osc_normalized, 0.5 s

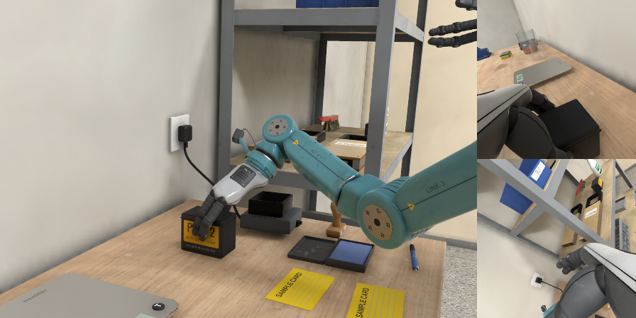R 429 83 1322, 37 93 -4, 84 -35 -41, 96, tips 15 -12 123, 21 106 124, 4 106 125. L 569 472 931, 33 31 -89, 68 -73 0, 57, tips 15 -10 125, 21 -82 126, 4 -82 126. Camera -266 734 1248, 91 -35 -21, -35 -94 3

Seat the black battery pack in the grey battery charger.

[0.000, 0.000, 0.000, 0.000, 0.000, 0.000, -1.00, 0.000, 0.000, 0.000, 0.000, 0.000, 0.000, 0.000, 0.000, 0.000, 0.002, -0.004, 0.000, 0.000, 0.000, 0.000, 0.19, 0.019, -0.228, -0.064, -0.005, 0.149, -0.037, -0.001, 0.073, -0.023]
